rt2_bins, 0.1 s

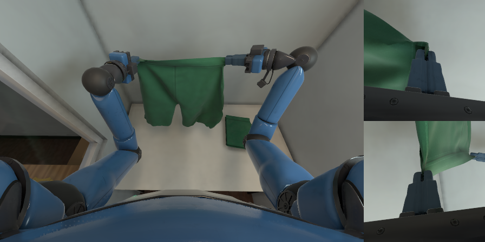R 588 -187 645, 49 82 -31, -86 51 0, 2. L 594 188 642, 94 -18 -30, 30 -6 95, 3. Base. Head 0 57. Camera 98 0 957, 54 0 -84, 0 -100 0

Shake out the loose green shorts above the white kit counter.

0 128 128 128 128 128 128 242 128 128 128 128 128 128 250 129 128 128 128 128
